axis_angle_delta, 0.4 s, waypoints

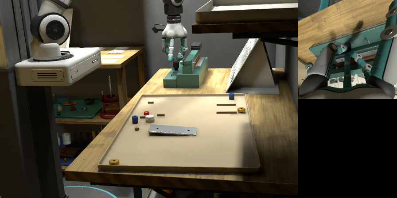R 443 372 96, 0 0 -100, 95 30 0, 13, tips 0 -14 147, 113 -36 129, 8 11 146, -9 12 147, -112 -36 130. Base. Camera 762 -1355 438, -24 93 -29, 97 23 -6

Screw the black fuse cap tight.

position: -0.1 0.0 -1.2; rotation: 0.01 0.01 -1.00 8.9; gripper: 1.2; thumb: 0.0 0.0 0.0; index: 0.0 -0.1 0.0; middle: 0.0 0.0 0.0; ring: 0.1 -0.1 -0.1; little: -0.1 0.0 -0.1
base: 0.0 0.0 0.0
